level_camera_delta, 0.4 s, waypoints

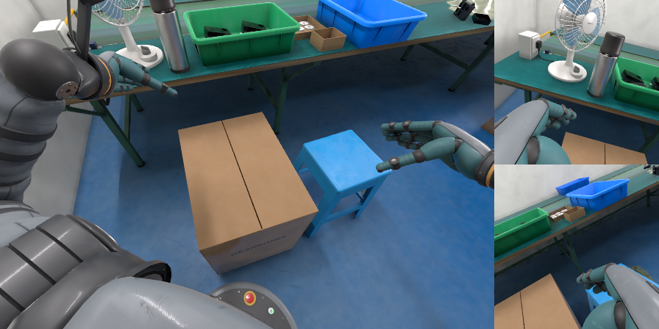R 275 299 265, -72 60 35, 46 3 89, 96, tips 15 -12 123, 21 106 124, 4 106 125, -13 107 122, -28 104 102. L -195 242 398, 52 68 52, 71 -1 -70, 96, tips 15 12 123, 21 -106 124, 4 -106 125, -13 -107 122, -28 -104 102. Camera 1162, 0 81 59, 100 0 0

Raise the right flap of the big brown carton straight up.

R500500500500500500489t548542494i502517491m500516497r499509497l498502499
